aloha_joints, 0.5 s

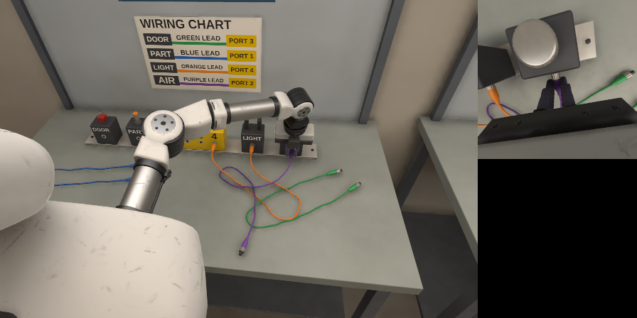R joints -3 105 103 69 82 79 -65, 824 -322 57, 20 1 -98, 0 -100 -1, 13. Torso joints 555. Base. Camera 59 -272 762, 71 11 -70, 13 -99 -3
[-0.053, 1.833, 1.789, 1.211, 1.434, 1.385, -1.140, 0.12, 0.555, 0.000, 0.000, 0.000]

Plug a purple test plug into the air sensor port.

[-0.029, 1.819, 1.793, 1.143, 1.438, 1.384, -1.096, 0.00, 0.555, 0.000, 0.000, 0.000]
